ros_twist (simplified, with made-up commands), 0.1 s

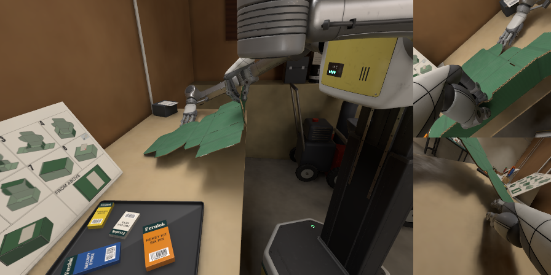R 553 -512 823, 1 24 -97, 35 91 23, 39, tips 31 105 101, 29 155 104, 5 166 110, -19 156 105. L 398 -159 1077, -20 10 -97, -88 43 23, 0, tips 17 -41 133, 25 -56 136, 7 -55 135, -11 -54 131. Camera 636 527 1263, -14 -89 -43, -98 17 -4

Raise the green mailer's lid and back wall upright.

right_twist: {linear: {x: 0.003, y: 0.047, z: -0.006}, angular: {x: 0.04, y: 0.09, z: 0.00}}
right_gripper: {position: 0.039}
right_thumb: {thumb_x: 0.000, thumb_y: 0.000, thumb_z: 0.000}
right_index: {index_x: 0.000, index_y: 0.000, index_z: 0.000}
right_middle: {middle_x: 0.000, middle_y: 0.000, middle_z: 0.000}
right_ring: {ring_x: 0.000, ring_y: 0.000, ring_z: 0.000}
left_twist: {linear: {x: 0.000, y: 0.000, z: 0.000}, angular: {x: 0.00, y: 0.00, z: 0.00}}
left_gripper: {position: 0.000}
left_thumb: {thumb_x: 0.000, thumb_y: 0.000, thumb_z: 0.000}
left_index: {index_x: 0.000, index_y: 0.000, index_z: 0.000}
left_middle: {middle_x: 0.000, middle_y: 0.000, middle_z: 0.000}
left_ring: {ring_x: 0.000, ring_y: 0.000, ring_z: 0.000}
